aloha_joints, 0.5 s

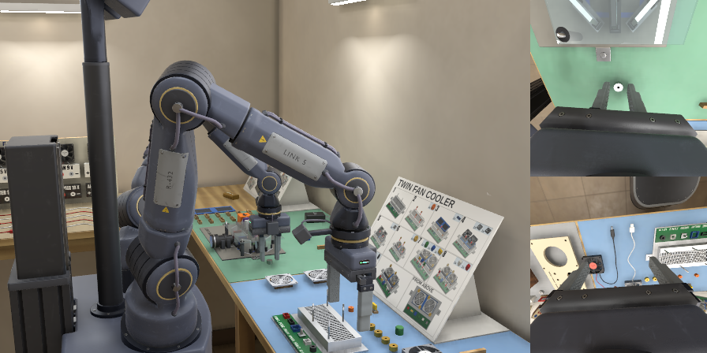R joints -14 6 -35 108 -18 61 -13, 360 -369 161, 0 0 -100, 0 100 0, 110. L joints 18 30 10 109 -37 44 -77, 428 285 24, 0 0 -100, 100 -8 0, 32. Torso joints 469. Base. Camera -62 -1230 605, 29 93 -21, 95 -30 0
[0.319, 0.527, 0.169, 1.906, -0.643, 0.760, -1.344, 0.29, -0.238, 0.101, -0.603, 1.891, -0.310, 1.062, -0.222, 1.00, 0.469, 0.000, 0.000, 0.000]

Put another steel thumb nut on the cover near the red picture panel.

[0.320, 0.549, 0.159, 1.908, -0.656, 0.737, -1.336, 0.00, -0.238, 0.101, -0.603, 1.890, -0.310, 1.062, -0.222, 1.00, 0.469, 0.000, 0.000, 0.000]
